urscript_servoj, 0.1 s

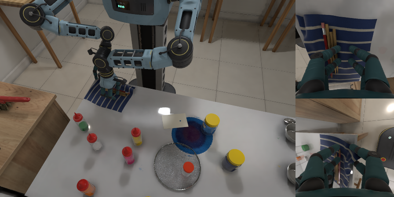R joints 76 36 -127 141 -160 94 120, 307 -138 29, 53 -10 -84, -85 0 -53, 22, tips 19 -19 131, 19 19 131, -19 19 131, -19 -19 131. L joints 66 10 -93 93 -118 84 80, 392 -42 21, 6 0 -100, 99 -8 6, 18, tips 19 17 131, 19 -17 131, -19 -17 131, -19 17 131. Torso joints 668. Base. Camera 867 312 735, -56 -20 -80, -29 96 -4
servoj([1.3264, 0.6352, -2.2230, 2.4638, -2.7937, 1.6368, 2.0982]) # right
rq_move(205) # right
set_thumb([0.019, -0.019, 0.131]) # right
set_index([0.019, 0.019, 0.131]) # right
set_middle([-0.019, 0.019, 0.131]) # right
set_ring([-0.019, -0.019, 0.131]) # right
servoj([1.1517, 0.1753, -1.6207, 1.6172, -2.0572, 1.4672, 1.4000]) # left
rq_move(214) # left
set_thumb([0.019, 0.017, 0.131]) # left
set_index([0.019, -0.017, 0.131]) # left
set_middle([-0.019, -0.017, 0.131]) # left
set_ring([-0.019, 0.017, 0.131]) # left
set_torso([0.668])
set_base([0.000, 0.000, 0.0000])

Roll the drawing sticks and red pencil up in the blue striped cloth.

servoj([1.3266, 0.6360, -2.2231, 2.4640, -2.7940, 1.6358, 2.0981]) # right
set_middle([-0.019, 0.020, 0.131]) # right
servoj([1.1427, 0.1671, -1.5941, 1.5569, -1.9862, 1.4720, 1.3349]) # left
set_base([0.000, 0.000, -0.0001])
